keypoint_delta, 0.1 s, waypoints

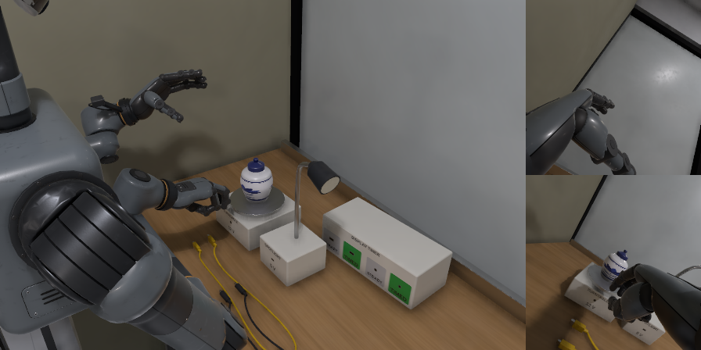R -141 650 915, 26 93 27, 78 -37 50, 15, tips 20 53 118, 27 85 125, 6 85 124, -12 33 68. L -176 411 1027, 93 5 -36, -33 51 -79, 96, tips 17 13 122, 29 -106 123, 6 -107 125, -18 -107 121. Base. Camera 766, -1 52 86, 100 2 0

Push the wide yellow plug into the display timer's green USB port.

R499544500496502495504500499i500500500m500500500r500499501 L500499500501501499501501499t500500500i500500500m500500500 B500500500
